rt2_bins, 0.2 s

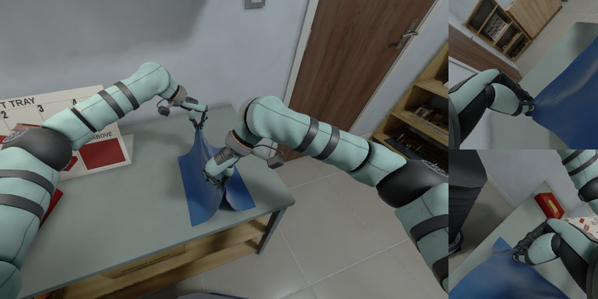R 406 66 936, 0 0 -100, -44 90 0, 0, tips 11 31 105, 17 40 105, 2 39 106. L 631 169 936, 0 0 -100, -44 90 0, 0, tips 13 -30 105, 18 -41 105, 3 -38 105. Base. Head 8 36. Camera 178 14 1314, 68 11 -73, 14 -99 -2

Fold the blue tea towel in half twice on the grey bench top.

0 131 119 144 128 128 128 255 128 128 128 128 128 128 128 128 128 133 119 144 128 128 126 254 128 128 128 128 128 128 128 128 128 128 128 128 128 128
